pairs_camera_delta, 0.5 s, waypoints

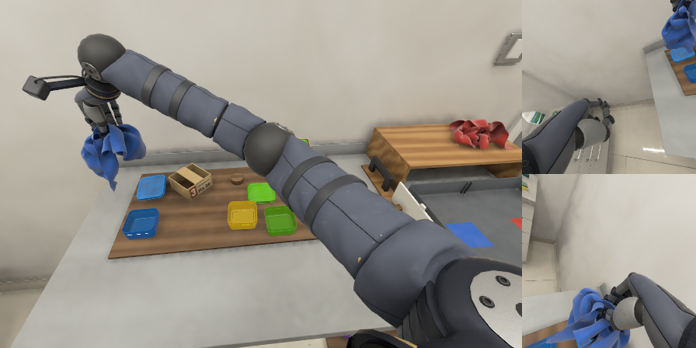R -365 -94 567, -10 71 70, -78 -50 39, 0, tips 18 38 125, 23 55 127, 1 51 126, -12 47 122, -27 49 109. L -544 141 278, 2 78 62, 58 50 -64, 0, tips 33 -78 95, 28 -110 122, 5 -40 64, -10 -37 59, -22 -38 55. Base. Head -34 40. Camera 562, 0 -77 -64

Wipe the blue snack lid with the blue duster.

R: position x=+13 y=+14 z=+109 rotation rx=+4.2 ry=+1.1 rz=+7.0 grip=+1 thumb thumb_x=+3 thumb_y=+40 thumb_z=-23 index index_x=-5 index_y=-30 index_z=-15 middle middle_x=+4 middle_y=-13 middle_z=-7 ring ring_x=+0 ring_y=+0 ring_z=+0 little little_x=+0 little_y=+0 little_z=+0 | L: position x=+0 y=+0 z=+0 thumb thumb_x=+0 thumb_y=+0 thumb_z=+0 index index_x=+0 index_y=+0 index_z=+0 middle middle_x=+0 middle_y=+0 middle_z=+1 ring ring_x=+0 ring_y=+0 ring_z=+0 little little_x=+0 little_y=+0 little_z=+0 | base forward=+0 left=+0 turn_left=+0.0
